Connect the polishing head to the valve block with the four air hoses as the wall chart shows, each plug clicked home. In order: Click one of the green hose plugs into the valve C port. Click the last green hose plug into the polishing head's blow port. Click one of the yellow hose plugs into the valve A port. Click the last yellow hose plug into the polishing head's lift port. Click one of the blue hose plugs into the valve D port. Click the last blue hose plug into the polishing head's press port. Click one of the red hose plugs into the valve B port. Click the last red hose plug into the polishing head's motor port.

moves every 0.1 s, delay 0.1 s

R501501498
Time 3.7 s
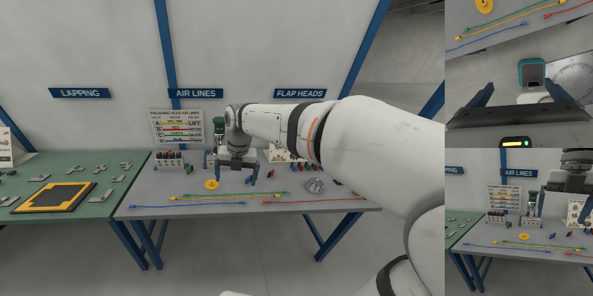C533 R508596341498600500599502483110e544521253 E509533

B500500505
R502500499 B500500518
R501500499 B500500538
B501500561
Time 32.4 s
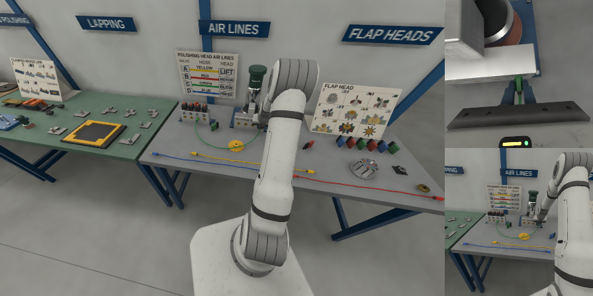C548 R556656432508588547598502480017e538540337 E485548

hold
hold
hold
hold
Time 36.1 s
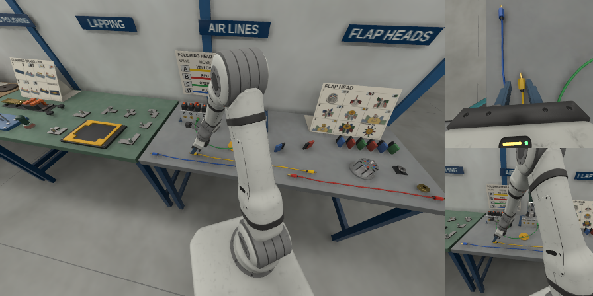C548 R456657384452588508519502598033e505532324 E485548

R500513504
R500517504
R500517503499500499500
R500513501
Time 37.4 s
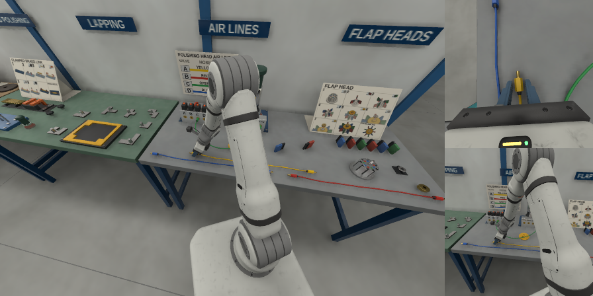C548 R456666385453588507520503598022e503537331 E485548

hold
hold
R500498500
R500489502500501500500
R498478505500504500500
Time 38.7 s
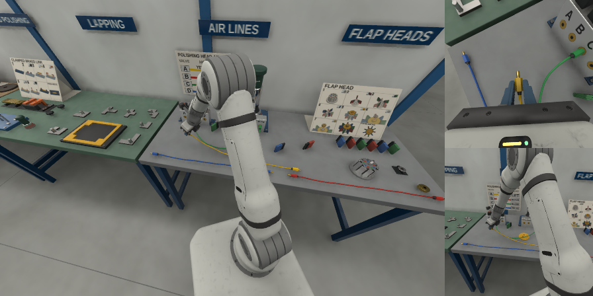C548 R445646410461588526560503580017e500535327 E485548

R488494527501520500500
R489497524500520500500
R491499522500520501500
R492501520500519501500
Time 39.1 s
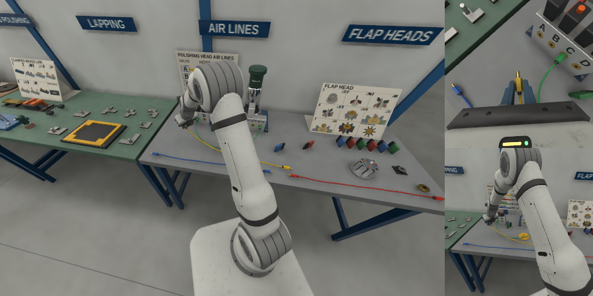C548 R440644421470588537580502560017e494539330 E485548

R493501519500519500500
R494502519500520500500
R493503519501520500500
R493503519501520500500
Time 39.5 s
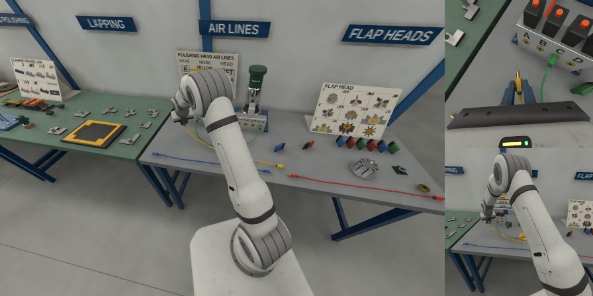C548 R437645430481588544594502535017e489545333 E485548

R493504520500519500500
R492504521500519500500
R492504523500520500500
R492505525500519500500
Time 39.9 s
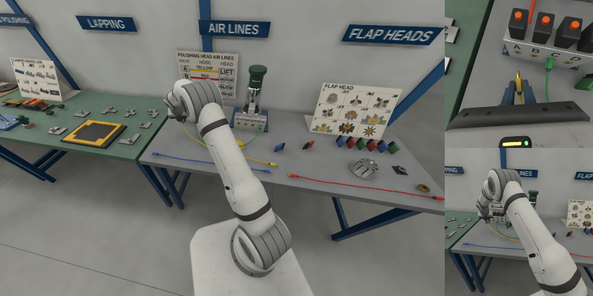C548 R434647439495588547600502507017e483553338 E485548

R492510526500517500500
R492515525501515500500
R495518518501510500500
R498516510501505500500
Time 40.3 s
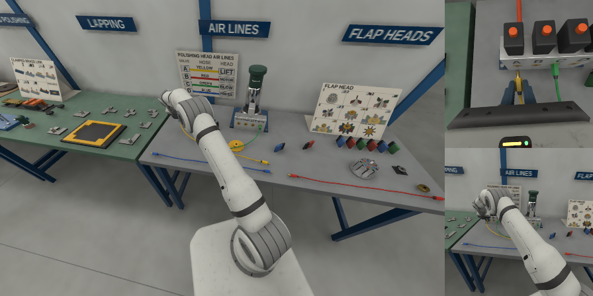C548 R431652449506588547599502483017e476569346 E485548

R501509504
hold
hold
hold
hold
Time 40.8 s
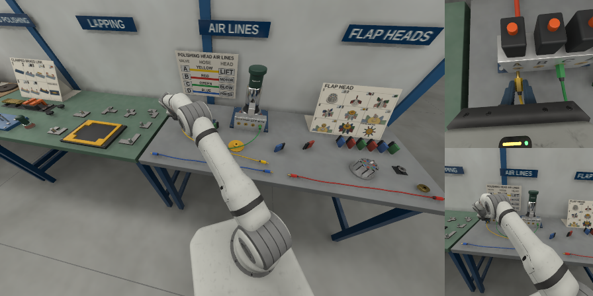C548 R431655451507588547598502481017e474575349 E485548

hold
R501500501
R501500502499500500500
R501500504
R501500505
R501500505
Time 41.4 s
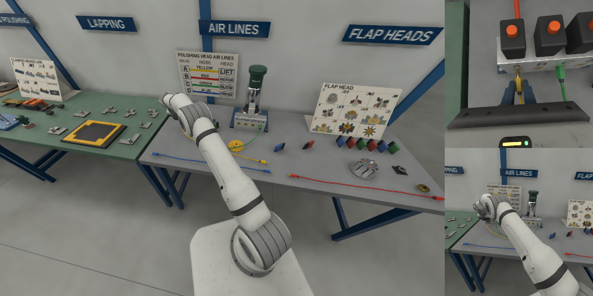C548 R431655452507588547598502481017e475576349 E485548

R501500505
R501500506
R501500507
R501500507
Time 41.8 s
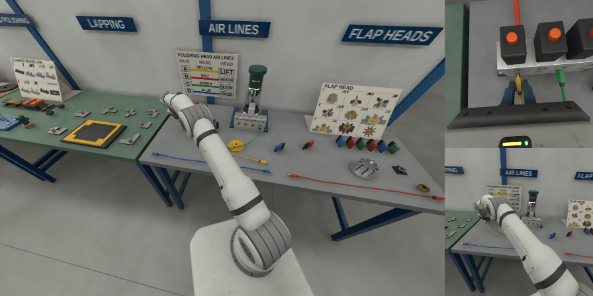C548 R431655454508588546598502481017e475579351 E485548

R501500507501500501500
R501500508
R502500510501500500500
R502500511
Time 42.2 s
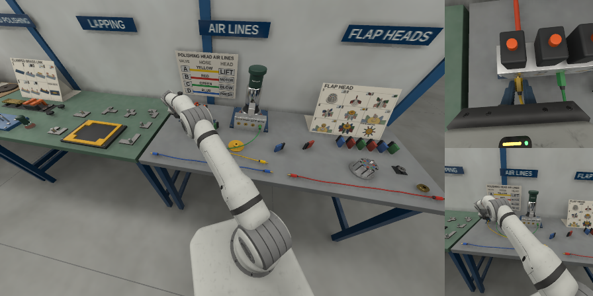C548 R432655456507589546598502480017e475581352 E485548

R502500511
R500500501501500500500
hold
hold
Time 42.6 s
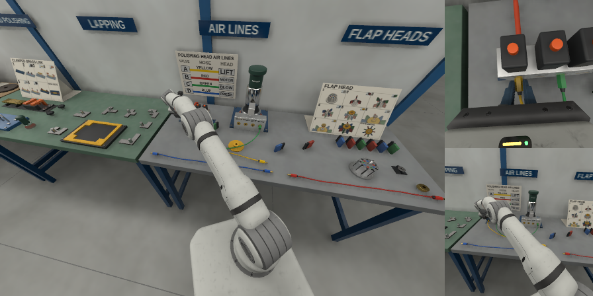C548 R432655457508589545598502480017e475583353 E485548

hold
hold
hold
R500500500
R500500499501500501500
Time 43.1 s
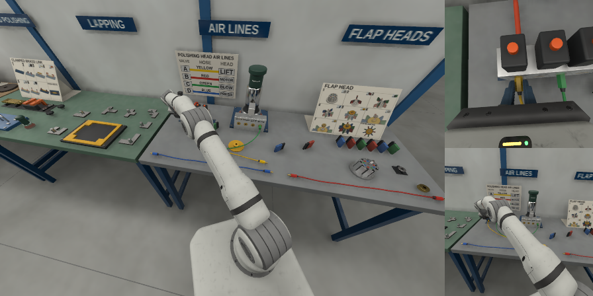C548 R432655457508588546598502480017e475582352 E485548

R500500498
hold
hold
R500500498499500499516
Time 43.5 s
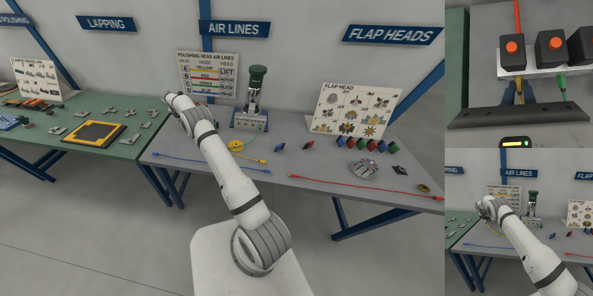C548 R432655457507588547598503480017e475581352 E485548

hold
R500500498500500500500
hold
R500497499
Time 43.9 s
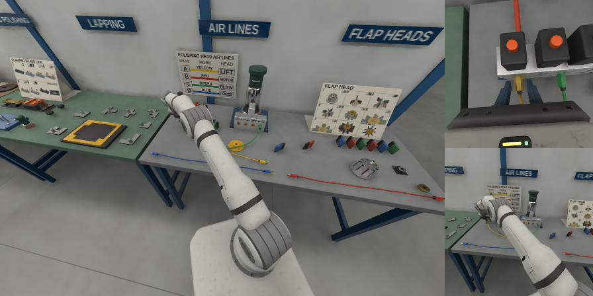C548 R432656456507588547598502480033e475581352 E485548

R499489497
R499479492500501500500
R504472482500505500500
R511472472500511500500
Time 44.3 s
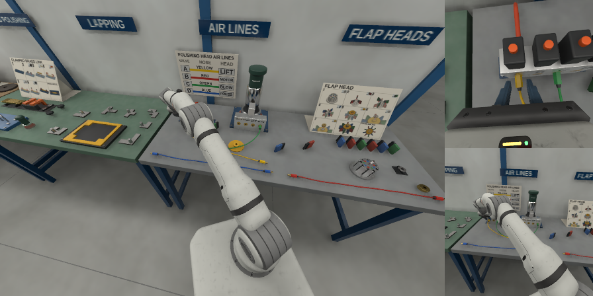C548 R432650454508588547598503479033e475577350 E485548

R525481468500515500500
R539491468499516500500
R548497470499517500500
R550499471500517499500
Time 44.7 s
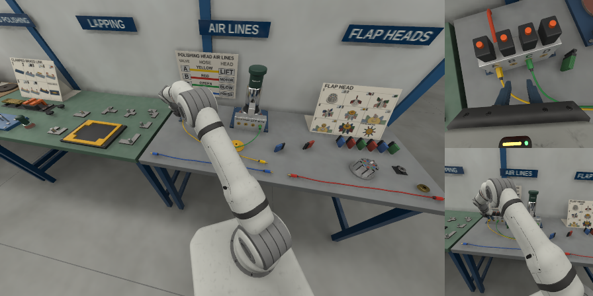C548 R444643441517588544591503459033e479560342 E485548

R549500470500517499500
R549500470499518499500
R550500470499518500500
R550500470499517500500
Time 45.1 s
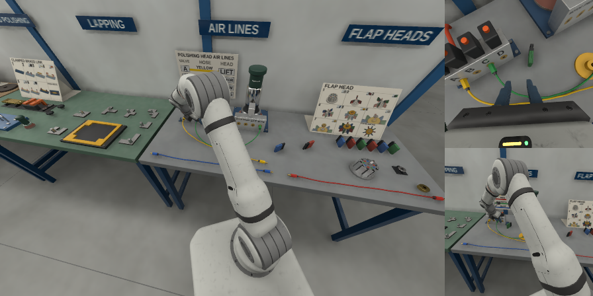C548 R465643429528588538578502437033e487547335 E485548

R550500470500517499500
R549500470500518499500
R549500470499518499500
R549499469499517500500
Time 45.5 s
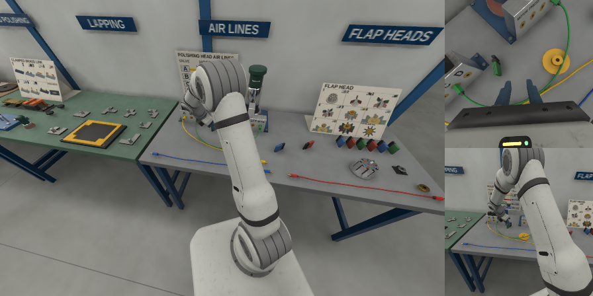C548 R486643416537588531560503420033e496538329 E485548

R549499469500517500500
R549499470500517500500
R548499470499517499500
R548499469499517499500
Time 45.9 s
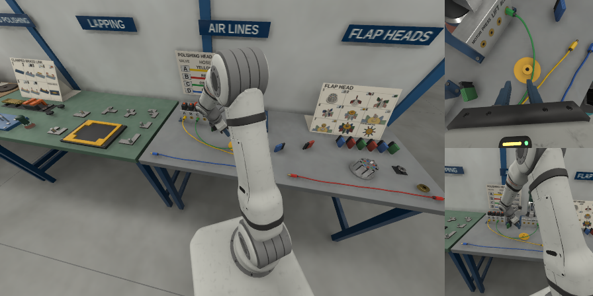C548 R507643403543588521539503408033e505532324 E485548

R547499469500518500500
R547499469500518500500
R547499469499517499500
R547501469499517499500
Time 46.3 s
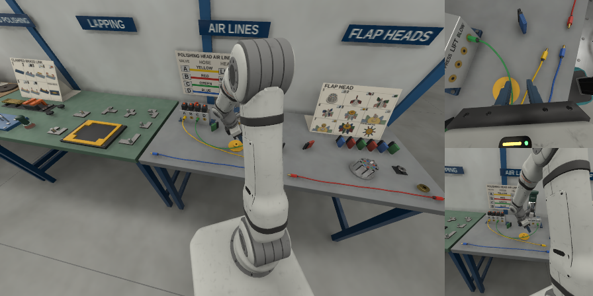C548 R527642390547588509514502401033e513527318 E485548

R546506470500517500500
R544513472500517500500
R536523476499515499500
R527529481499514499500
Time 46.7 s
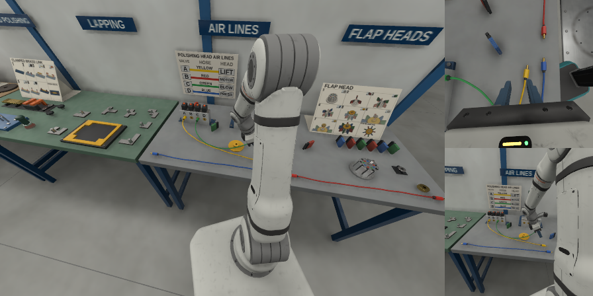C548 R546646377548588496489502401033e521525316 E485548

R517526488500511500500
R509519492500507500500
R503510496
hold
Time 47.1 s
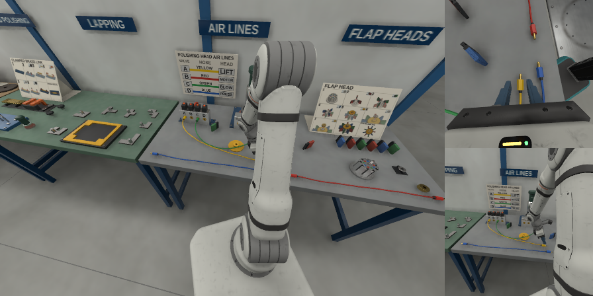C548 R553656372547588489475501403033e525529322 E485548

hold
hold
R499507500501504500500
R498514500501507500500
R498519500500507500500
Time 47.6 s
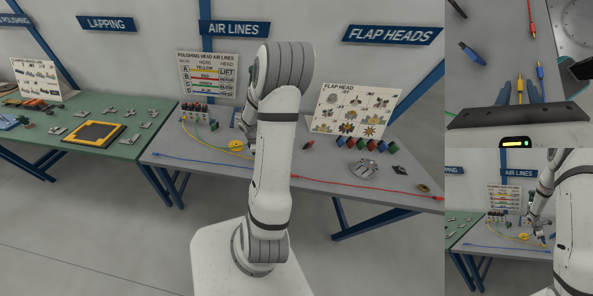C548 R553657372547588489473502404033e525530324 E485548

R498518500500504500500
R499515499
R500510499
R500505500
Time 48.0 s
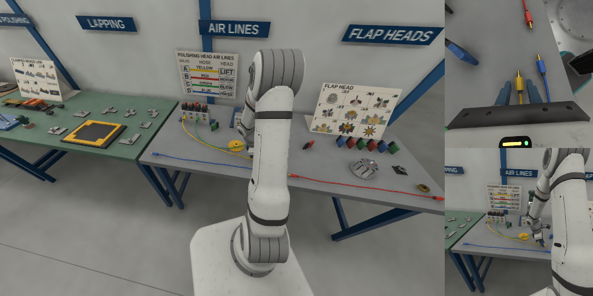C548 R552665372546588486467502406033e525534330 E485548

R500501500
hold
hold
R500500500500500500468
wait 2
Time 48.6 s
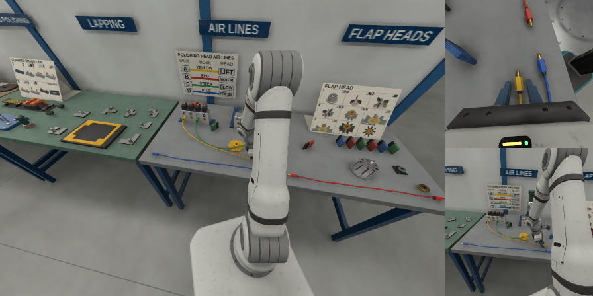C548 R552666372546588486467502406033e525535331 E485548

hold
hold
hold
R500494501500499500500
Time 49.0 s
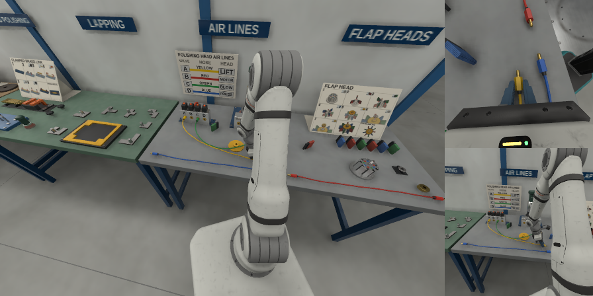C548 R552666372546588486467502406017e525535331 E485548

R500484503500497500500
R500478506500492500500
R499479509500486500500
R499483512500483500500
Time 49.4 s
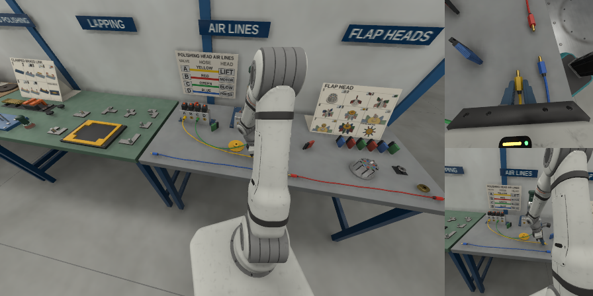C548 R552661373547588489472502404017e524532327 E485548

R499486513500482500500
R500489514500481500500
R500491515500481500500
R500491515500481500500
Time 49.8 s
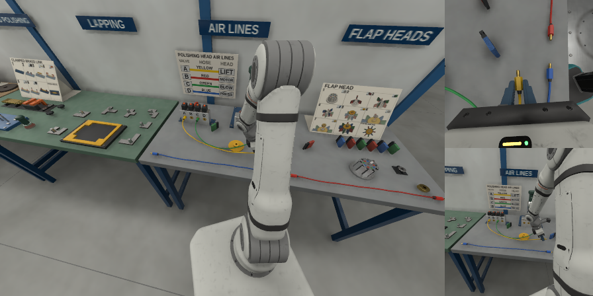C548 R552655379548588501499502400017e524528321 E485548

R500491515500481500500
R500491514501481500500
R500492514501481500500
R500492515500481500500
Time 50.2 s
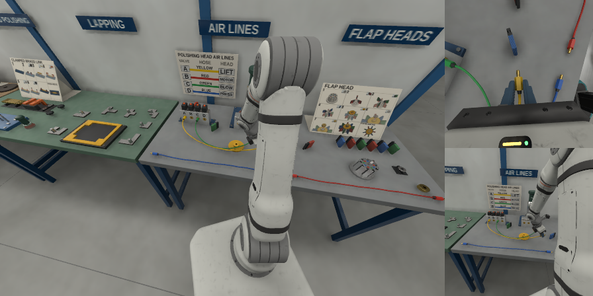C548 R551651385546588515527502404017e524526318 E485548

R501492516500481500500
R501492517500481500500
R500492518500481500500
R499492521500481500500
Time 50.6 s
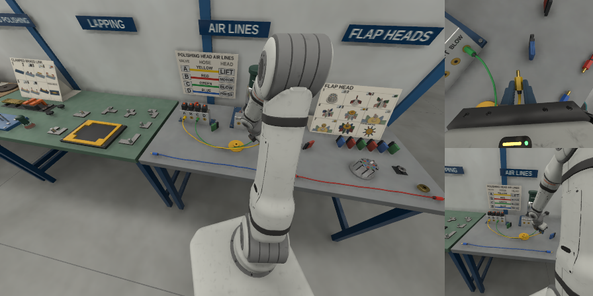C548 R551648392540588527553502415017e526525315 E485548

R499492523500481500500
R499491528500481500500
R498490533501481500500
R496492537501481500500
